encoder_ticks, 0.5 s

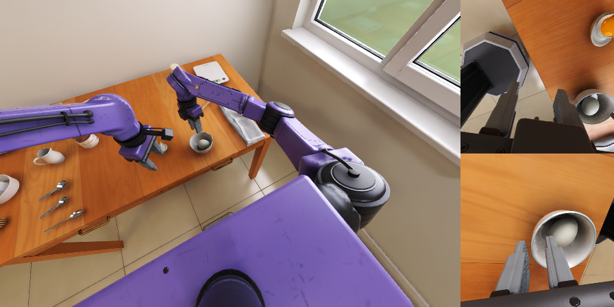R joints 66 20 118 73 20 135 66, 551 -98 848, -17 2 -99, -93 -35 15, 24. L joints 142 20 44 115 -29 -68 134, 418 80 942, 0 0 -100, 81 -58 0, 47. Torso joints 692. Camera 108 -30 1390, 42 -23 -88, -47 -88 0
2803,2271,3385,2875,2276,3584,2804,24,3662,2275,2552,3352,1716,1280,3576,47,692

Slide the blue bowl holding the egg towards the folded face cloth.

2778,2217,3374,2813,2234,3576,2913,24,3662,2276,2552,3352,1717,1280,3576,47,692
